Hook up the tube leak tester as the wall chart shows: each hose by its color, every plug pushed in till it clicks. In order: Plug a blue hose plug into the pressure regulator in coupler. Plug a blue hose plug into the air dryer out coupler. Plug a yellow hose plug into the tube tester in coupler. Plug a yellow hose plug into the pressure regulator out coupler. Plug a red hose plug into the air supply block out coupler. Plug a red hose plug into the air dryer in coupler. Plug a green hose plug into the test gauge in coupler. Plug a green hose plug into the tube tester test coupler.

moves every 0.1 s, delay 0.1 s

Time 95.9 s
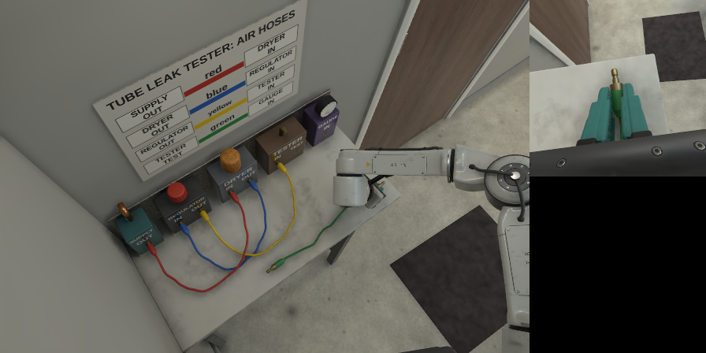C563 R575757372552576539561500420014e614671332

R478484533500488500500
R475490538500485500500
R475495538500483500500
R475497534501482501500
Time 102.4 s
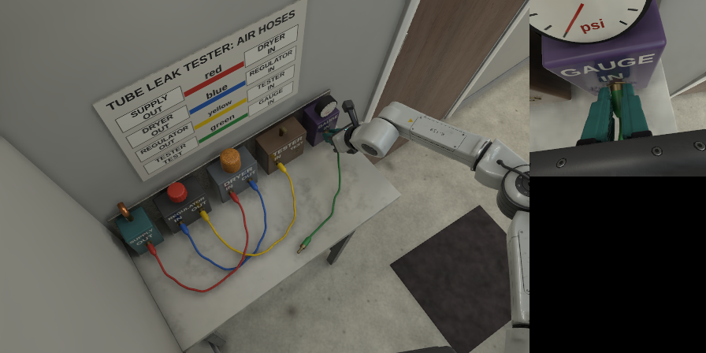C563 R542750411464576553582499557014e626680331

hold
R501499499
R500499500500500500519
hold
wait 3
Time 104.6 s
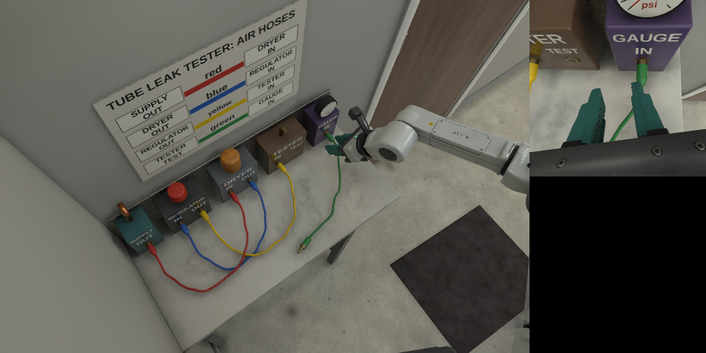C563 R543741396452577543566499575033e638676327

R492495474500483500500
R491497475500483501500
R491498476499482501500
R492499476499482500500
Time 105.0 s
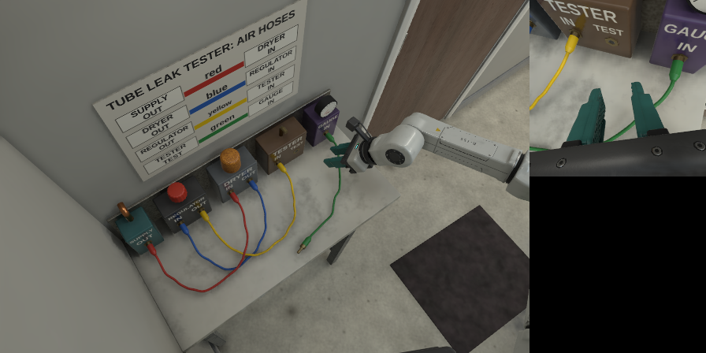C563 R540739385443576530546499589033e644681326

R491499476500483500500
R492499476500483500500
R493499477500483500500
R493499477500483500500
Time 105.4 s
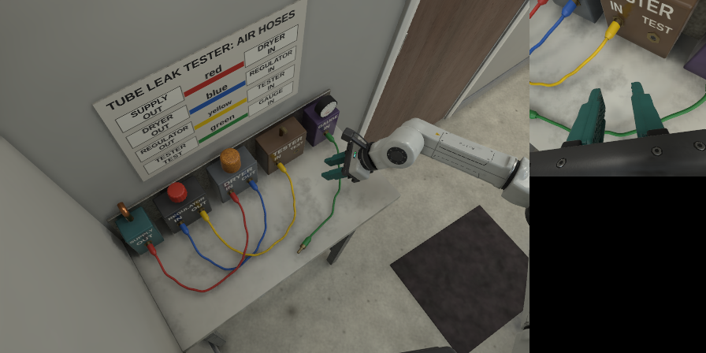C563 R536739375437576514522499598033e645688325

R492500476500483500500
R492501475500482500500
R492502476499482500500
R492501478499483500500
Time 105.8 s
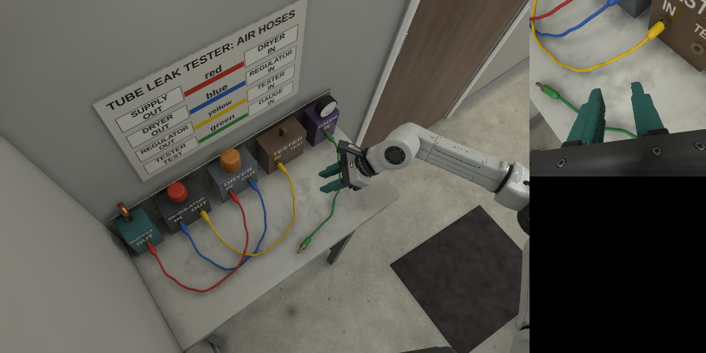C563 R533739364436576498496499600033e644693325

R492501478500483500500
R492502477500483500500
R491503477500483500500
R491503477500483500500
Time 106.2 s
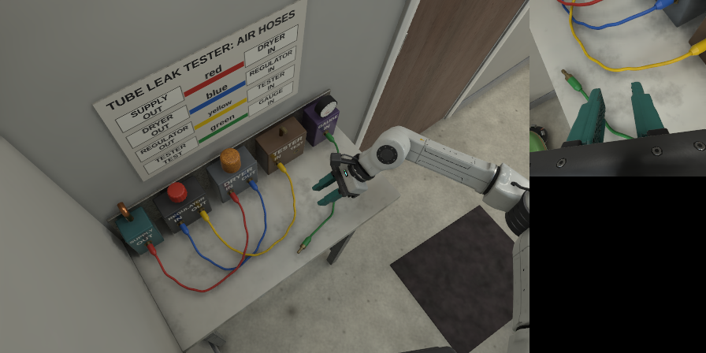C563 R530740355438576482471499596033e640696327

R491503477500483500500
R492502476500483500500
R492503475500483500500
R492506475500483500500
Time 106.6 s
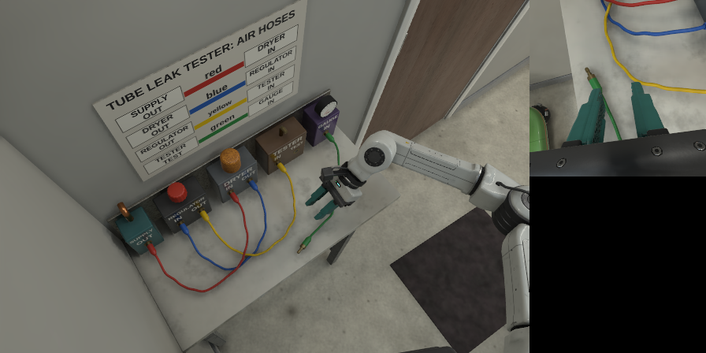C563 R526741345444576467448499586033e634699328

R492510475499482500500
R494514476499483500500
R495519479500485500500
R496522483501488500500
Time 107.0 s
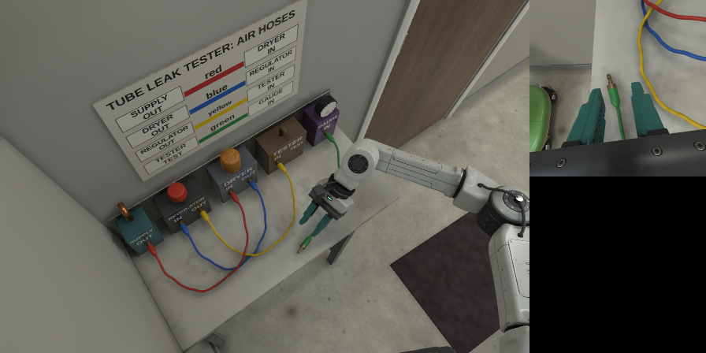C563 R523746335454576454429499570033e627702330

R498520488500492499500
R499514494
R500507498500499500500
hold
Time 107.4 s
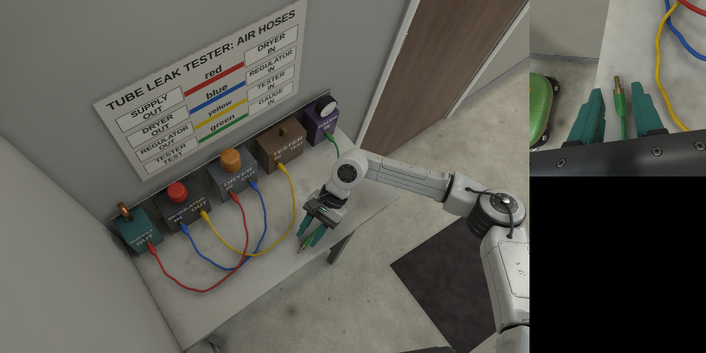C563 R522753331459576450422500563033e623706330

hold
R500500500
hold
R500504500
R500508499
R500511498
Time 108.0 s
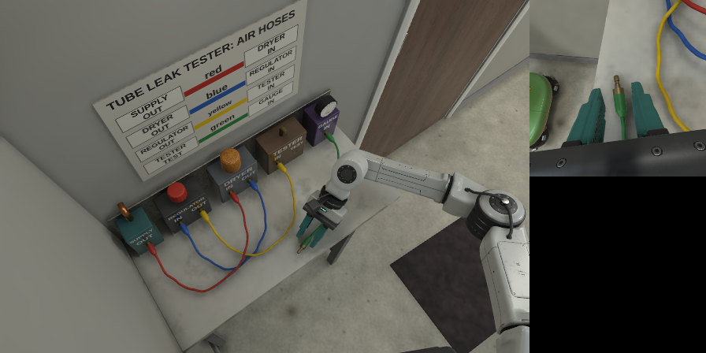C563 R522754331459576450422500563033e623707329

R500511498
R500510499
R500508499
R500506500
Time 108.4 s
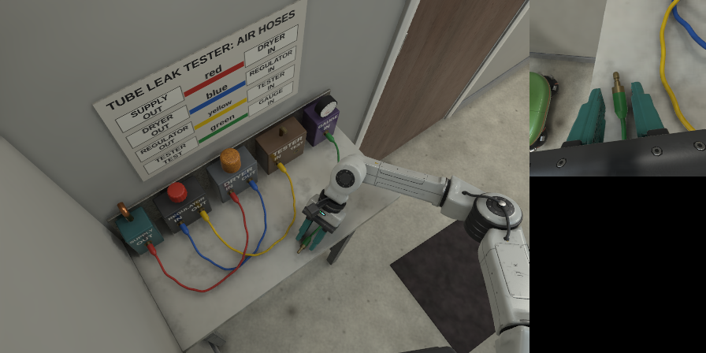C563 R522759330459576450422500563033e623709329

R500504501
hold
R500501500
hold
hold
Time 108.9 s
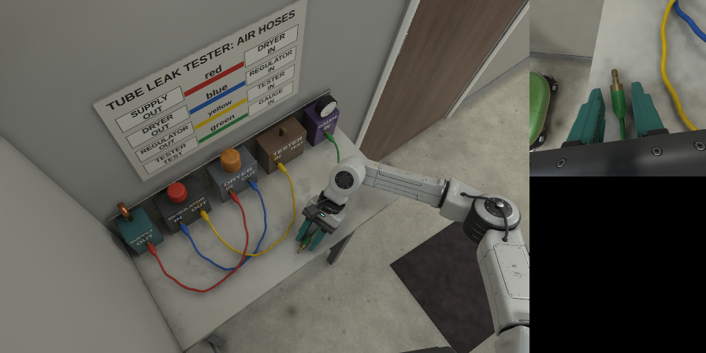C563 R522761330459576450422500563034e622711329

R500500501500500500466
hold
R501500501
hold
hold
